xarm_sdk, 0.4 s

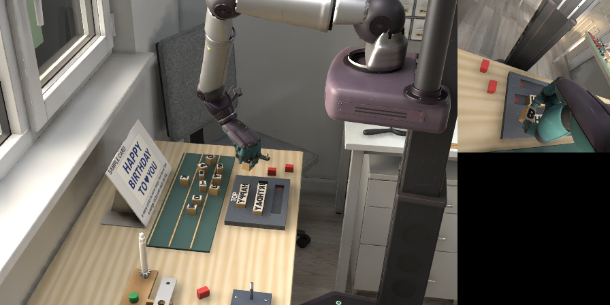R 385 -74 75, 0 0 -100, -96 27 0, 11, tips 16 29 124, 15 65 125, 7 45 63, -10 42 56, -22 42 51. Base. Camera 11 1352 986, 25 -82 -51, -96 -29 0
arm.set_servo_cartesian([385.1, -74.3, 75.5, 180.0, 0.3, -105.9])
arm.set_gripper_position(95)
arm.move_thumb(15.9, 29.1, 124.2)
arm.move_index(15.3, 64.9, 124.9)
arm.move_middle(6.8, 44.8, 62.9)
arm.move_ring(-9.8, 42.5, 55.9)
arm.move_little(-22.0, 41.8, 50.7)
base.move(0.0, 0.0, 0.0)

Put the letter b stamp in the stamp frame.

arm.set_servo_cartesian([359.1, -69.5, 75.7, 180.0, 0.1, -85.8])
arm.set_gripper_position(0)
arm.move_thumb(17.2, 42.1, 120.9)
arm.move_index(17.1, 52.5, 121.4)
arm.move_middle(6.8, 44.3, 63.5)
arm.move_ring(-9.9, 41.9, 56.5)
arm.move_little(-21.7, 41.8, 50.6)
base.move(-0.1, 0.2, 0.0)
